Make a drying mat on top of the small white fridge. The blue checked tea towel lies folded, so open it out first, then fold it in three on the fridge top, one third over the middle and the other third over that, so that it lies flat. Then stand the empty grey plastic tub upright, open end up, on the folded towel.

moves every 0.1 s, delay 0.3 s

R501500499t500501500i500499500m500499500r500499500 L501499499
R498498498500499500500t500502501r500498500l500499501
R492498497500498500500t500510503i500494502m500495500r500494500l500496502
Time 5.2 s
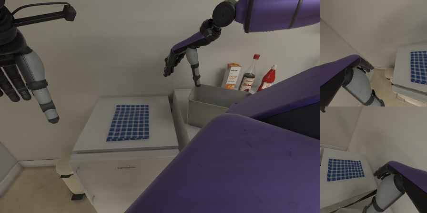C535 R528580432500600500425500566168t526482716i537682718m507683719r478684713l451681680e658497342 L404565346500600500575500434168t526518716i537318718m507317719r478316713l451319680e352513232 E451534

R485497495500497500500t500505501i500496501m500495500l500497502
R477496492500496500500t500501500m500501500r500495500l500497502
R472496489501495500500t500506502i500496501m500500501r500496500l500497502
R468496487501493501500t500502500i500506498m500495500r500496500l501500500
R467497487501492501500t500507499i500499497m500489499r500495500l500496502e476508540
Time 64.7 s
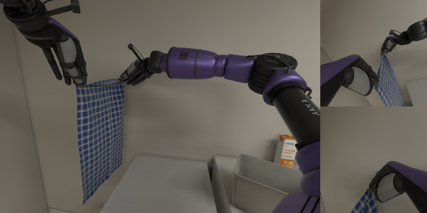C513 R438509493422553534515463592000t526578714i536599719m507597718r478595713l451599691e598499375 L415509401505594535521533408000t527419713i537405718m507405718r478407713l451403691e354497249 E466512

R500538499498501500500 L502535499496502500500
R501537500498501500500e484513511 L502535499496502500500
R501534500497500500500 L503535499496502501500
R501532499497500500500 L502533499497502501500
R503533498497500499500 L505533498497501500500
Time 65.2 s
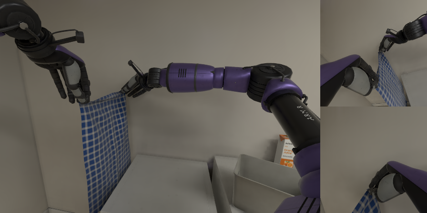C513 R438532494423554535519467593000t526578714i536599719m507597718r478595713l451599691e600508380 L417531402506596528516526405000t527419713i537405718m507405717r478407713l451403691e350506252 E466512

R506533499498500499500 L508532499498501500500
R508532499497500499500 L510531498498502500500
R510533498497500499500 L512532497497502501500
R511532497497500499500 L513531497497501501500
R513532497497500499500 L515532497497501500500
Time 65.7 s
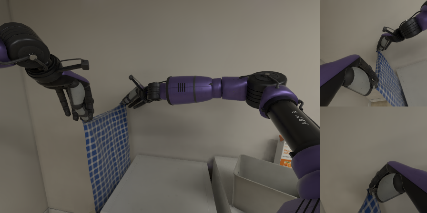C513 R440551494423555533519471594000t526578714i536599719m507597718r478595713l451599691e601515383 L419551402505597523513522403000t527419713i537405718m507406717r478407713l451403691e347513254 E466512

R516532498497500499500 L516530497498501500500
R516532497497500498500 L517530496498502501500
R518530497497500498500 L519530496498502501500
R519529496497500498500 L519529497498501500500
R519529496497500498500 L519527496498501500500
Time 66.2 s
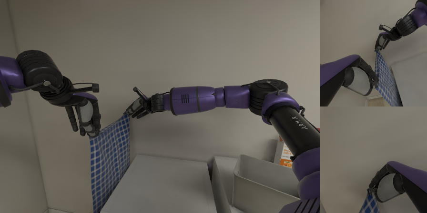C513 R446569493424558531519475595000t526578714i536599719m507597718r478595713l451599691e607523384 L426568400505598519511518402000t527419713i537405718m507406717r478407713l451403691e349519258 E466512

R518527495498500498500e495505503 L520527494498502500500
R518525494498500498500e493498501 L521526494499502500500
R520523495498500497500 L520523495499502500500
R521521495498500497500 L521521495499502500500
R520519496498500497500 L520518496499502500500
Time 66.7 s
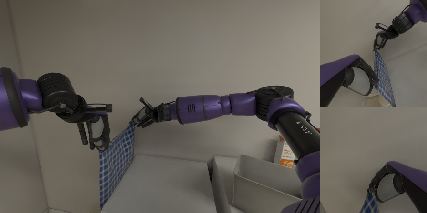C513 R455585491426561529519478596000t526578714i536599719m507597718r478595713l451599691e614526383 L436584398504599515508515401000t527419713i537405718m507406717r478407713l451403691e351525264 E466512

R513512497498500498500 L513511496
hold
L499498498
R500498498
hold
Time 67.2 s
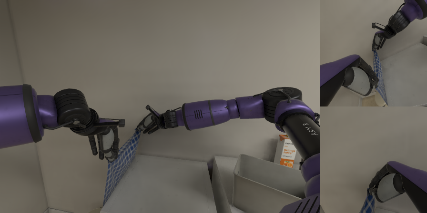C513 R464594490428563528519480596000t526578714i536599719m507597718r478595713l451599691e619528382 L444593397504599514505514401000t527419713i537405718m507406717r478407713l451403691e354527267 E466512

hold
R506504497500500499500 L507505497499500499500
R516512496499501498500 L516513495499501499500
R524518495499501498500 L524519494499502499500
R527519495499500498500 L528520494500502499500
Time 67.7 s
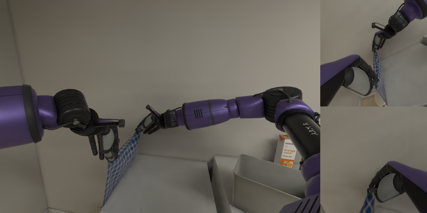C513 R464595490428564527519480596000t526578714i536599719m507597718r478595713l451599691e619528382 L444593397505599514505513401000t527419713i537405718m507406717r478407713l451403691e354528267 E466512

R527518493499500497500 L528519494500502499500
R528516493498500497500 L528518493499503498500
R529516493498500497500 L530517493499503498500
R531518496498501496500 L531517495499502497500
R531518495498501496500 L532517495500502497500
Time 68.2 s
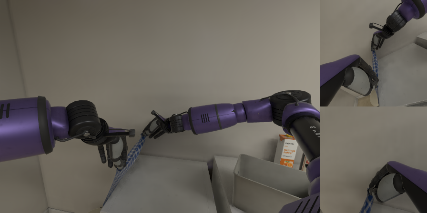C513 R477604487432568528519480596000t526578714i536599719m507597718r478595713l451599691e629532378 L457603394508599512502511401000t527419713i537405718m507406717r478407713l451403691e359533272 E466512

R529517494498500496500 L530516494500503497500
R530515494498500496500 L530516492500503497500
R532515494498501495500 L531516491500502497500
R533514494498501495500 L531516492500502496500
R533512494498500495500 L532515493500503496500
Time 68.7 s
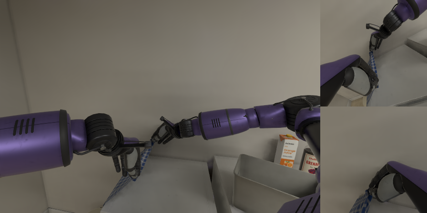C513 R492614484436572527519481596000t526578714i536599719m507597718r478595713l451599691e640536374 L474613392513599509498509400000t527419713i537405718m507406717r478407713l451403691e365539278 E466512

R532512493498500495500t503520492 L530514493500503496500
R533512493498501494500 L530513492500502496500
R533512492498501494500 L530513492500502496500
R531511492498501494500 L530513492500502496500
R531511493498501494500 L530511492500502496500
